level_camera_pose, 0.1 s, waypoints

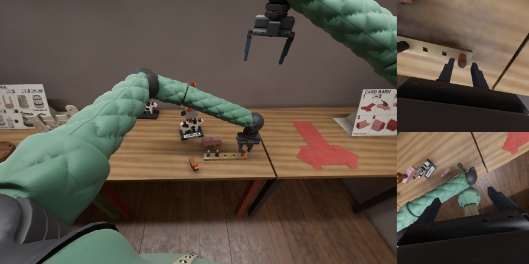R 233 196 572, 0 100 0, 96 0 -30, 110. L 256 671 532, 0 100 -1, 100 0 2, 40. Base. Camera 741, 0 70 71, 100 0 0
R558549393500600500596500470110 L564668383500600499600500502040 B500500500

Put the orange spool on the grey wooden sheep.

L564673383500600500600500502040
